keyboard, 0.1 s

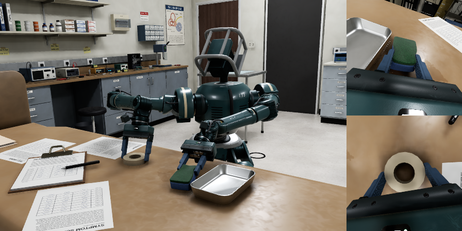R -161 402 1096, -15 91 -40, -92 1 38, 89. L 34 384 910, -42 38 -82, -89 0 45, 48. Camera 421, -1 22 98, 100 4 0

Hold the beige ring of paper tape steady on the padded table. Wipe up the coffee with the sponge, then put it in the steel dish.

R> x6 L> d4 f3 w4 x1
